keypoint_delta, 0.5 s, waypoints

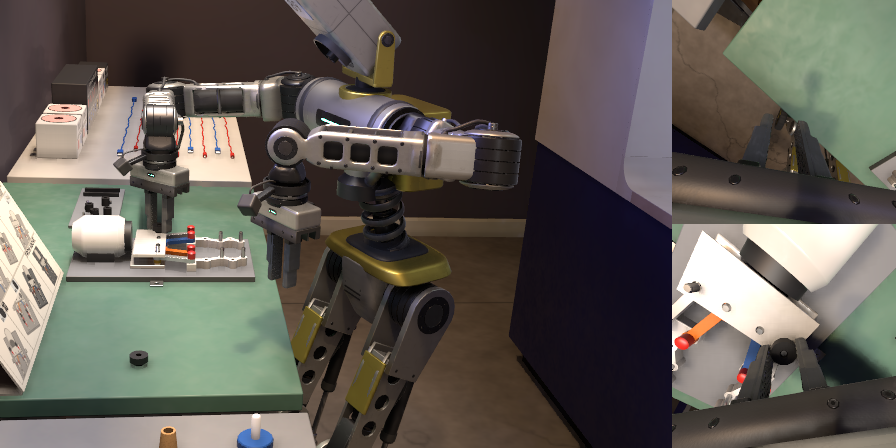R -307 589 1613, 0 100 0, -87 0 50, 27. L -46 516 1222, 0 100 0, -66 0 75, 26. Base. Camera 1547, 2 33 94, 100 -7 0

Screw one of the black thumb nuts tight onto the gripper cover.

R499500499457500489544500513 B500500500
